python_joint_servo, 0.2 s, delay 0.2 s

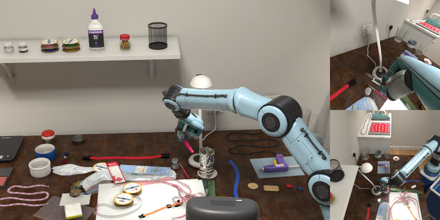R joints -90 24 17 64 -32 75 124, 352 767 168, -6 30 -95, 94 -31 -16, 1, tips 18 43 147, 19 69 149, 8 54 75, -12 51 67, -26 50 61. Camera -921 -327 1130, 65 61 -44, 68 -73 -1
arm.servo_j([-1.577, 0.420, 0.289, 1.118, -0.566, 1.301, 2.157])
arm.gripper.move(0.001)
arm.move_thumb(0.018, 0.043, 0.147)
arm.move_index(0.019, 0.069, 0.149)
arm.move_middle(0.008, 0.054, 0.075)
arm.move_ring(-0.012, 0.051, 0.067)
arm.move_little(-0.026, 0.050, 0.061)

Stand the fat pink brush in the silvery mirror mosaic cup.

arm.servo_j([-1.525, 0.127, 0.408, 1.384, -0.619, 0.838, 2.168])
arm.gripper.move(0.000)
arm.move_thumb(0.019, 0.052, 0.145)
arm.move_index(0.020, 0.060, 0.146)
arm.move_ring(-0.012, 0.051, 0.066)
arm.move_little(-0.026, 0.049, 0.061)
